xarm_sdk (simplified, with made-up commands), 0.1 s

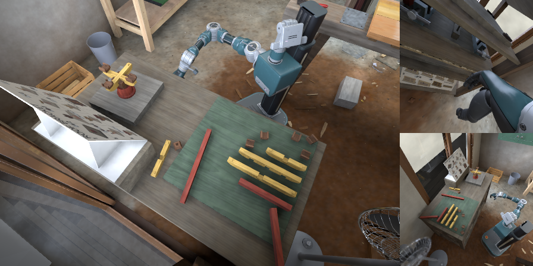R 537 -315 560, 0 0 -100, 99 13 0, 55, tips 15 12 124, 24 82 125, 6 82 125, -10 40 66, -21 39 60. Base. Camera 878 593 1707, -23 -41 -88, -87 49 0
arm.set_servo_cartesian([536.9, -314.7, 560.0, -179.8, 0.1, 97.5])
arm.set_gripper_position(490)
arm.move_thumb(14.7, 11.5, 124.2)
arm.move_index(24.1, 81.6, 125.2)
arm.move_middle(6.3, 82.2, 125.2)
arm.move_ring(-9.9, 40.0, 65.9)
arm.move_little(-21.0, 39.4, 59.6)
base.move(0.0, 0.0, 0.0)

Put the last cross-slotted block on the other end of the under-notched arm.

arm.set_servo_cartesian([536.9, -314.8, 538.6, -179.9, 0.1, 97.5])
arm.move_thumb(14.7, 11.6, 124.2)
arm.move_index(24.1, 81.8, 125.2)
arm.move_ring(-10.0, 40.0, 66.0)
arm.move_little(-21.5, 39.5, 58.9)
base.move(-0.1, -0.1, 0.0)
